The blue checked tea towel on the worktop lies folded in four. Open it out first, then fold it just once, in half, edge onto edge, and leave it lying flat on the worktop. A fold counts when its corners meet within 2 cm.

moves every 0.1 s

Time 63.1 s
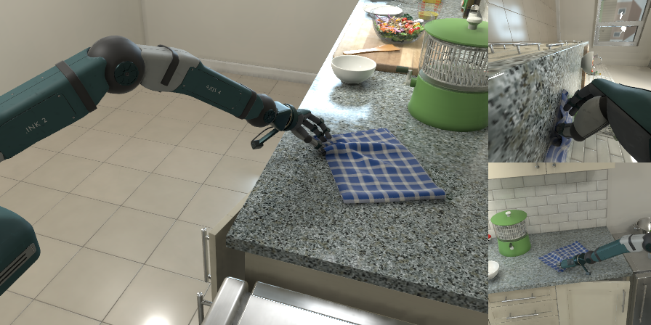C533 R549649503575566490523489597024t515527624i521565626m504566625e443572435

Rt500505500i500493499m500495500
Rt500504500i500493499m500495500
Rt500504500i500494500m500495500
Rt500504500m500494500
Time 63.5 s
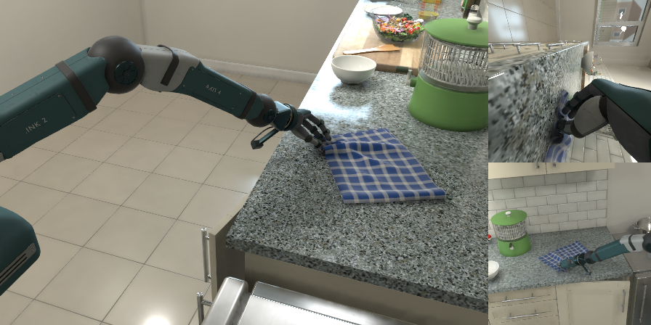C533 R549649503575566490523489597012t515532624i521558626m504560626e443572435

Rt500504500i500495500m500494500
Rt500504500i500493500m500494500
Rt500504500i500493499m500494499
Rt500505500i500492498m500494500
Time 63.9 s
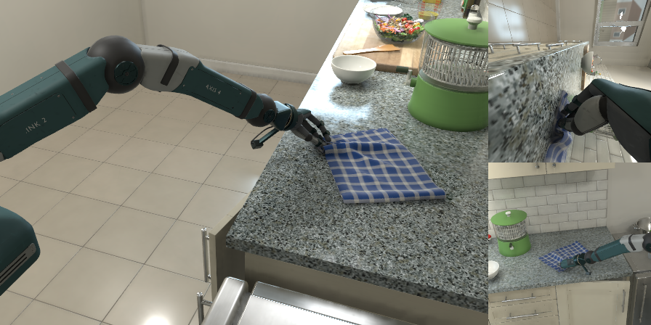C533 R549648503575566490523489597001t515535625i521551626m504553625e443572435

Rt500505500m500495500
Rt501502499i500498499m500495500
Rt501507498i500496499m500499499
Rt502517495i499489496m501497498
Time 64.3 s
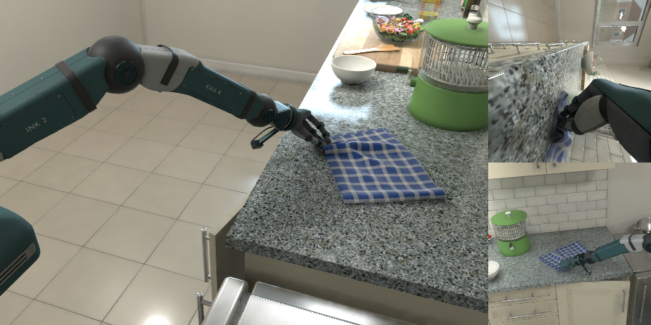C533 R549649503575566490523489597000t514535625i521549625m504548625e443572435

Rt504531488i498481491m501493496
Rt506542477i496472484m501489493
Rt506543476i495470483m501490494
hold
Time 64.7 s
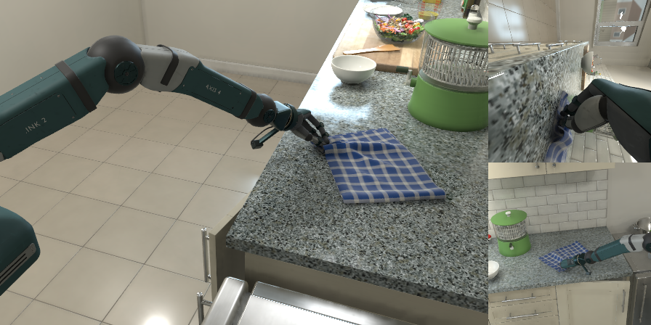C533 R549648503575566490523489597000t514538625i522550625m504543622e443572435

hold
Rt507543476
R501496498501500499500t507543475m501492496
R501487494502501499500
R501480492502502499500t507543475
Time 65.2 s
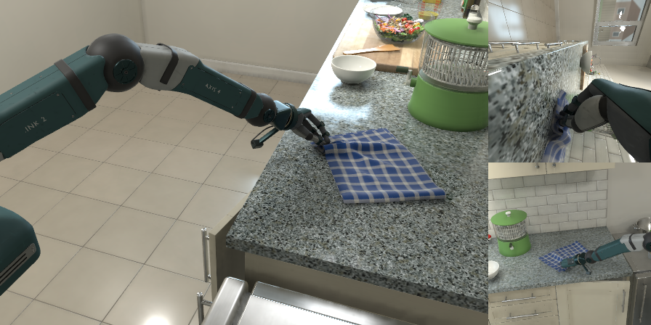C533 R550647502575565490523488597000t515538625i522550626m505542622e443570434

R501476492503502500500m501492495
R500482494502502500500
R501490496
hold
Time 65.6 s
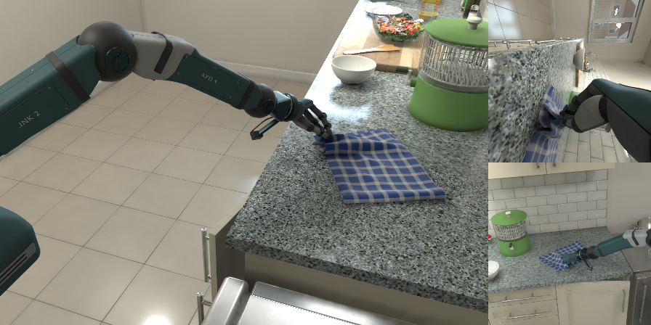C533 R550639499575565490525485596000t515538625i522550626m505541622e441565432

hold
hold
hold
R500484494501502502500
R501468488501504505500
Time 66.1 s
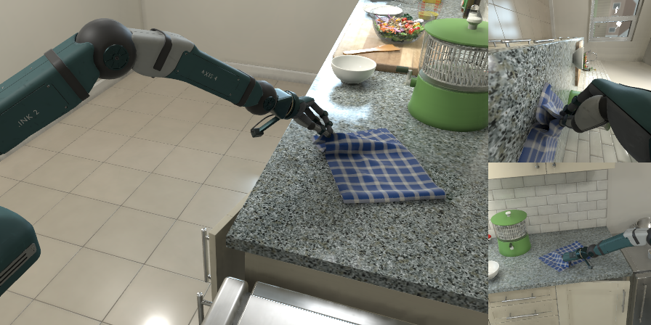C533 R550636498574567489527485595000t515538625i522550626m505541622e441563432

R501453482502505507500
R501449479502506508500
R501448474502507509500
R502450468502509510500
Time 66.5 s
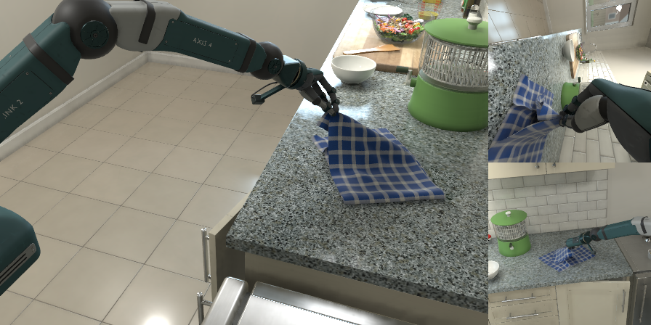C533 R550616488565575485537486592000t514538625i522550626m505541622e436553426

R503455462503510510500
R505462458503511510500
R505468454503512510500
R506472451504513510500
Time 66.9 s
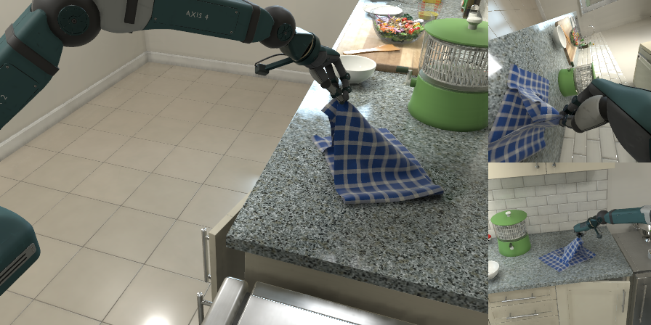C533 R551601471551584480553488584000t514538625i522550626m505541622e434545418

R505476448504514509500
R506481445505515509500
R505486443505516509500
R505492442505516509500
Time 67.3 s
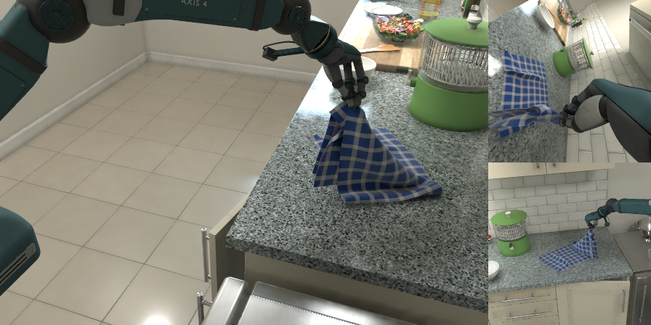C533 R552594449535591477571491570000t514538625i522550625m505541622e433541410

R504499442506516508500
R503505441506517507500
R502509442506517507500
R501511444507517506500
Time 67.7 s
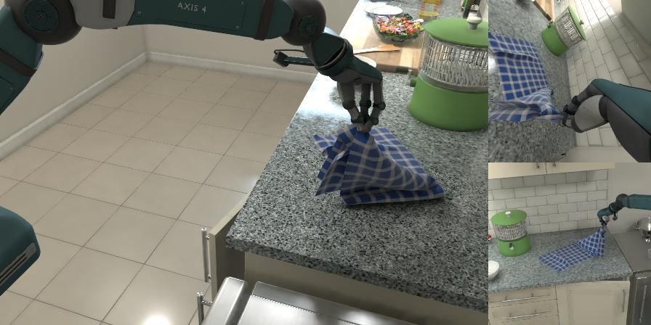C533 R553597426520596479586493551000t514538625i522550625m505541622e433539402

R501516446507518506500
R501521448507517505500
R500527450507517505500
R498532452507517504500
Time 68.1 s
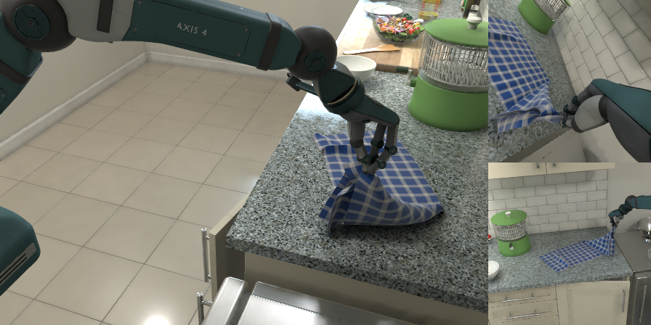C533 R552606407508599486596496527000t514538625i522550625m505541622e434539396

R496537454506516504500
R495541457506515503500
R495545462505513502500t507543475
R494548466505512502500
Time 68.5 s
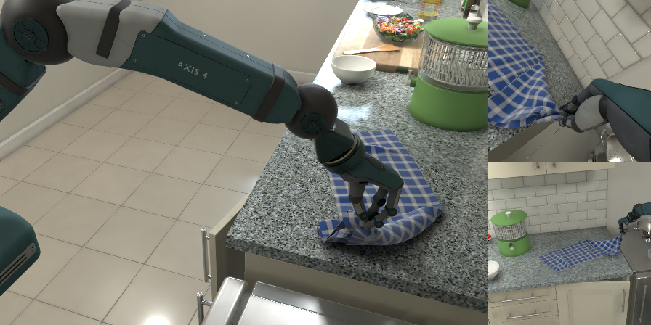C533 R550624391502600493600498507000t514539625i522550625m505541622e437541390

R492550472505511501500
R491550477504510501500
R492544483503507501500
R495534489502505500500
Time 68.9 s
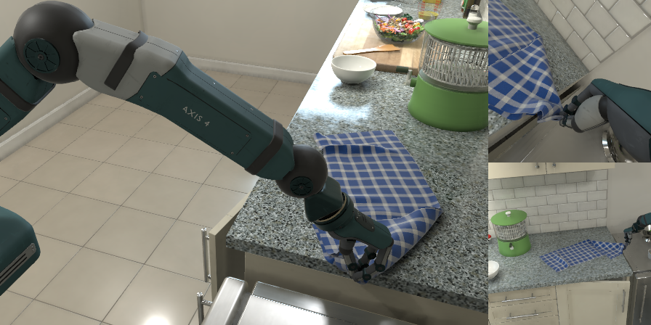C533 R547643383500600499600500495000t514539625i522549625m504541622e441546386

R497518494501503500500
R498507497
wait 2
Rt507542477i495471483m501493495
Rt505531485i497481490m500501498
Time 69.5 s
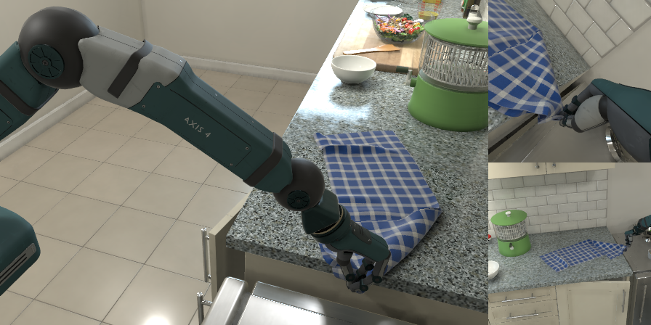C533 R546646382500600500600500493000t514539625i522550626m504542622e442547385

Rt502507496i499501498m500511501
Rt501488500i499516501m499521504
Rt502485500i500517499m499521503
Rt502483501i499517499m500515502
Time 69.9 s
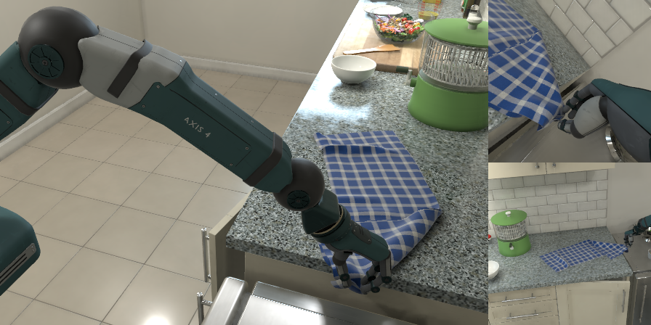C533 R546646382500600500600500493020t515529624i521565625m503563625e442547385

Rt501493500i500506499
Rt500499500i500500501
Ri500498501m500501500
hold
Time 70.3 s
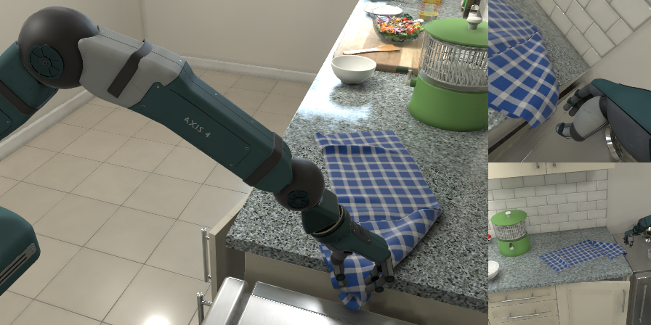C533 R546646382500600500600500493027t515526624i521568626m504567625e442547385

Rt500501500
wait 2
R500488499
R500476500
R501470508500499500500
R501475520500497500500
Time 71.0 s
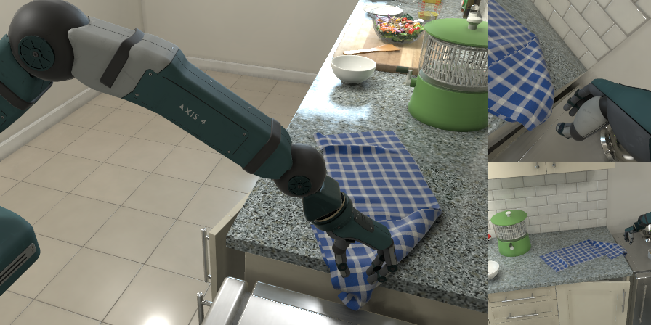C533 R546638383500600500600500493026t515526624i521568626m504567625e440544386

R500485536500494500500
R498495547500492500500
R498502551500492500500
R499505551500492500500
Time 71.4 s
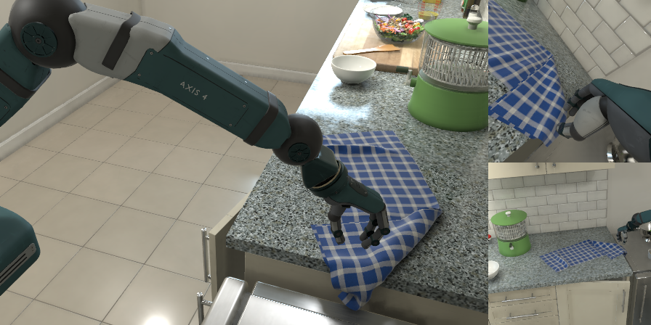C533 R546635399500600500600500503026t515526624i521568626m504567625e438543392

R501508548500492500500
R502510543500493500500
R503515532500495500500
R504518522500497500500
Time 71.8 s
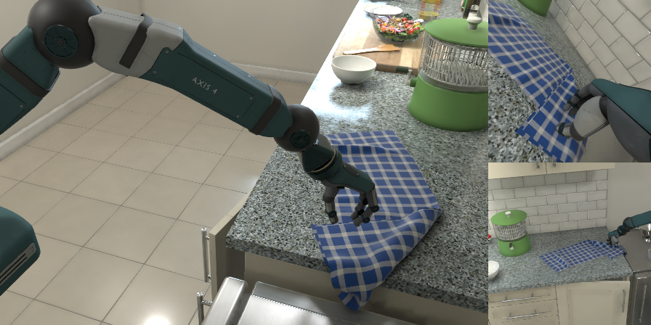C533 R547639416500600499599500513026t515526624i521568626m504567625e441546398

R503512511
R501505505
hold
R500500501500500500500
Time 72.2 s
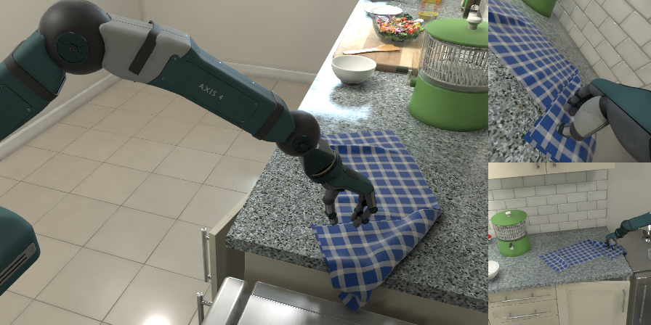C533 R548642418500600500599500514026t515526624i521568626m504567625e442548399

hold
R499501500
R497505500500500499500
R495509501500500498500
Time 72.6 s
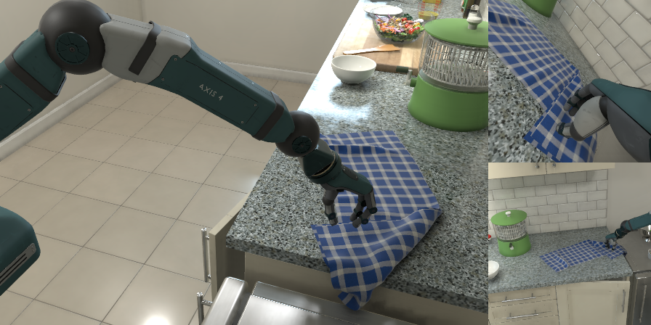C533 R547643419501600500599499514026t515526624i521568626m504567625e442548399

R493511501500499497500
R494510501
R496506501500500499500
hold
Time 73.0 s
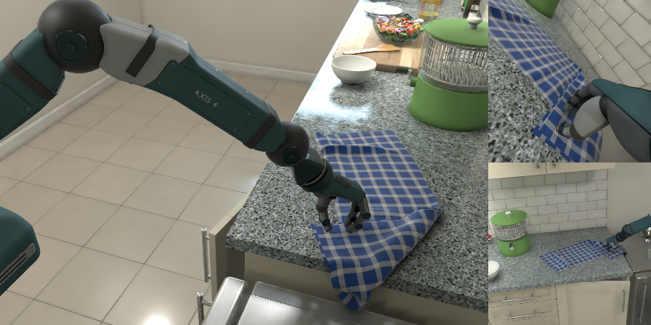C533 R545647419503600500599497515026t515526624i521568626m504567625e442548400

hold
hold
R500502500
R500505500
R500507500
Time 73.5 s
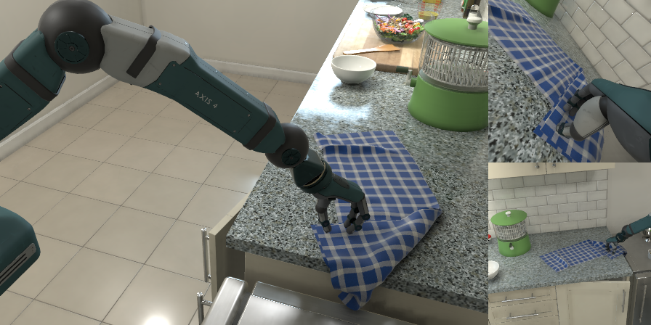C533 R545648419503600500599497515026t515526624i521568626m504567625e442548400

R500506500
R500504500
hold
R500502500500500500500
Ri500499500
hold
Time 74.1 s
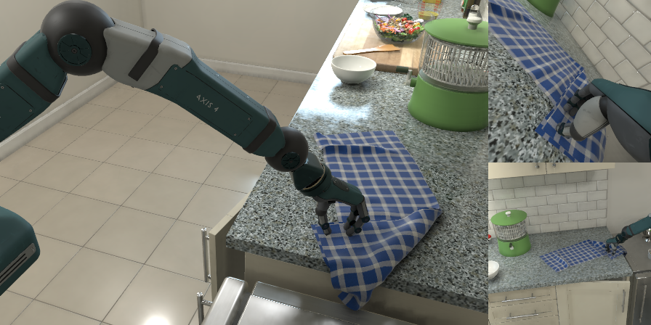C533 R545649419504600500599496515026t515526624i521567626m504567625e443549400

hold
Rt500504500i500494500m500495500
hold
Rt500504500i500493500m500495500
R499502500t500504500i500493499m500494499
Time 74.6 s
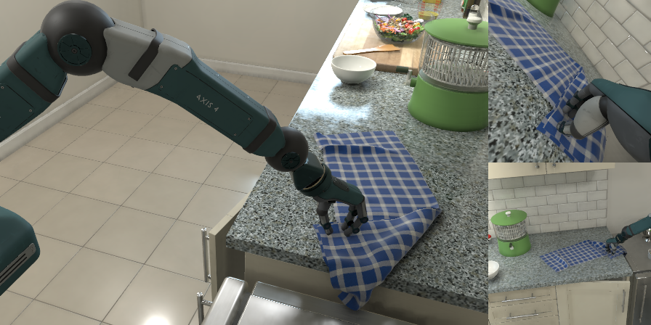C533 R545649419504600500599496515018t515529624i521562626m504562625e443549400

Rt500504500i500493499m500495500
Rt500504500i500493499m500495500
Rt500505500i500494500m500495500
Rt500505500i500495500m500495500
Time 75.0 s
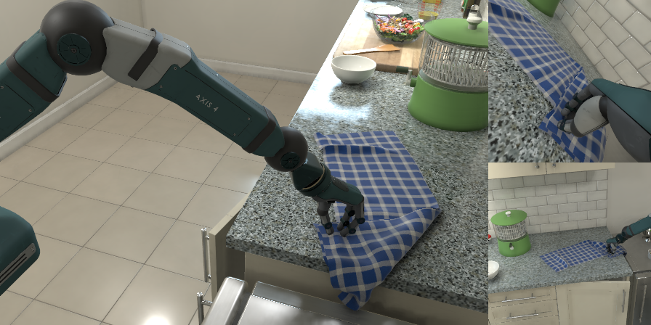C533 R545649419504600500599496515007t515533625i521555626m504555625e443549400

Rt500506500i500495500m500495500
Rt500507500i500494499m500495500
Rt500508499i500493498m500494499
Rt500504499i500496499m500496499
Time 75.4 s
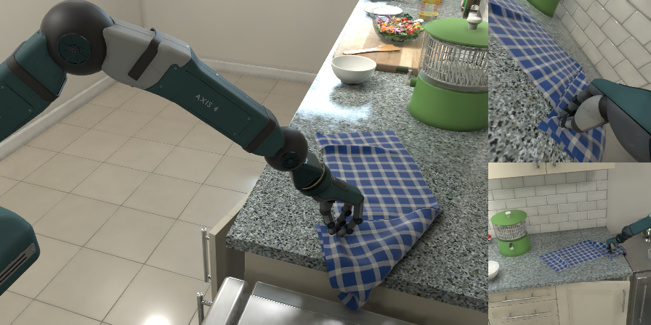C533 R545649419504600500599496515000t515537625i521549625m504550625e443549400

Rt501508498i500496499
Rt501511497i499494498m501497499
Rt502514495i499493497m501496498
Rt503524490i498485493m501492496
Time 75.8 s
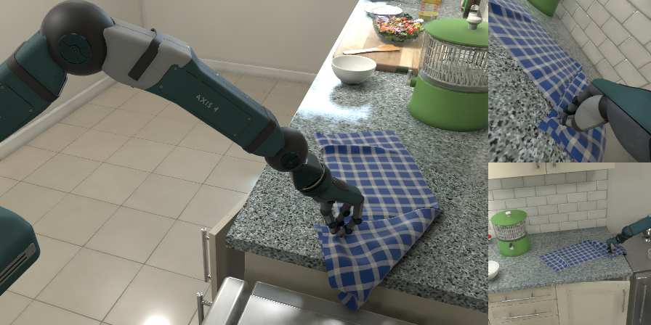C533 R545649419504600500599496515000t515541624i521547625m504549625e443549400

Rt505536480i497477487m501487492
Rt506539477i496474484m501486491
Rm501489493
hold
hold
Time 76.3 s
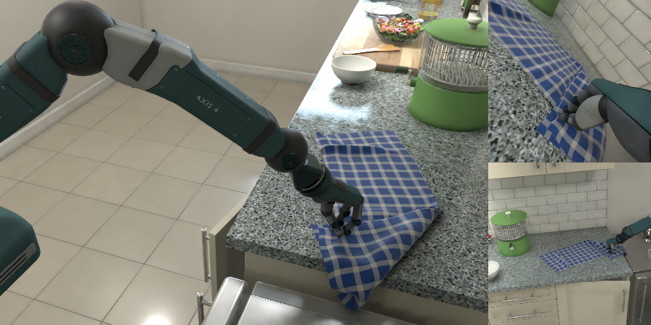C533 R545650419504600500599497515000t513547622i521545624m504546624e443549400

Ri496477486
hold
R503496498
R508490496500501501500i496476485m502488493
R512485494
R513483492500502502500
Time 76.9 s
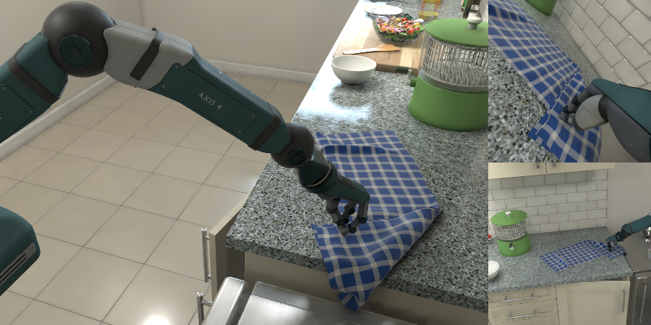C533 R548646418503600500599497514000t513547622i521545624m503546624e443549399

R513483492t508534479
R513484493500501501500t503497502i500504501m501503501
R510489496500501501500t503496502
R505495498t504511496i499494497m501498499
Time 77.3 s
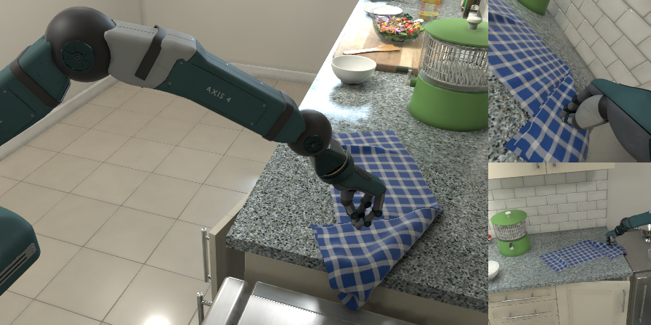C533 R553640415501600500599499512000t514545623i522550625m504549625e445551398

R501499499t505525487i497481490m501492495
Rt506531483i497477488m501490494
Rt506528484
Rt506530482i497477487m500488493
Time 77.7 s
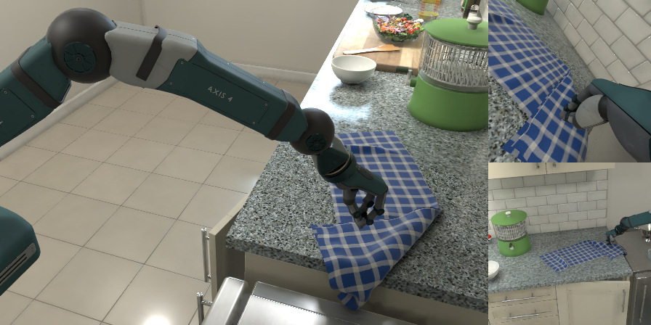C533 R553640415500600500599500512000t514549622i521548625m506550625e445551398

Rt506529482m499488493
hold
Rt506528483i497479488
Rt506527484i497480489m500489493
Rt506526485m500489494
Rt506523487i497483491m501491495
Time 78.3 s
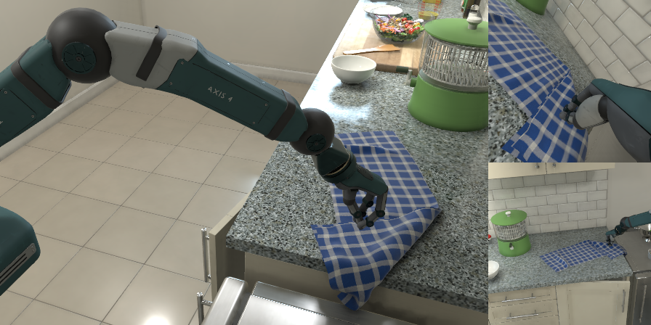C533 R553640415500600500599500512000t512550621i521546624m502549624e445551398

Rt506518491i498487494m503493497
Ri498487493
Rt505521489i497484492m501491495
Rt505520490i498485492m501491495
Rt506521489i498485492
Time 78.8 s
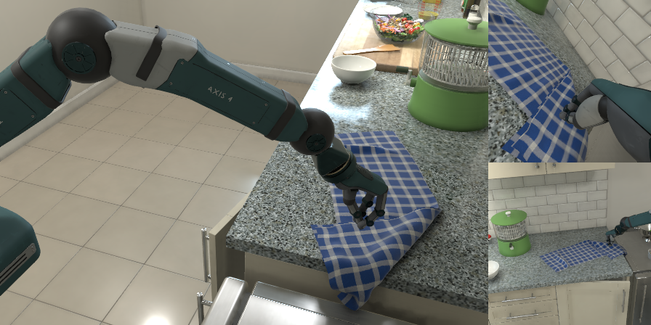C533 R553640415500600500599500512000t513550622i522547624m504549625e445551398

Rt505520489
R494505502500499500500t504514493i498491495m500496497
R487513505500499499500t502495500i500506500m499508500
R483518508500498499500t502477502i501521502m499521502
